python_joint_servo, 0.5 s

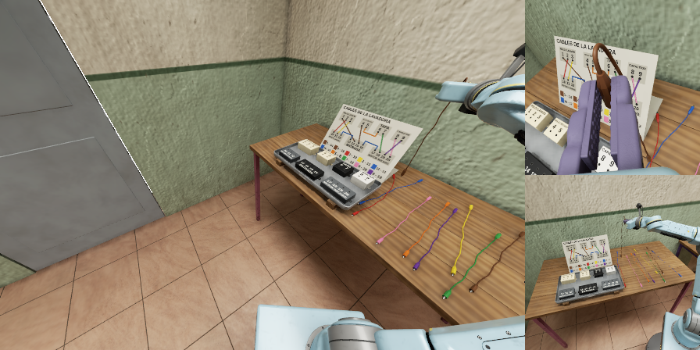R joints 93 49 109 91 88 -41 65, 573 -331 487, 94 -31 -13, -31 -95 0, 9. Torso joints 464. Base. Camera 25 190 621, 76 5 -65, 6 -100 0
arm.servo_j([1.618, 0.854, 1.896, 1.585, 1.530, -0.711, 1.129])
arm.gripper.move(0.009)
torso.move(0.464)
base.move(0.000, 0.000, 0.000)

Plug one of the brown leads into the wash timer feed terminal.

arm.gripper.move(0.000)
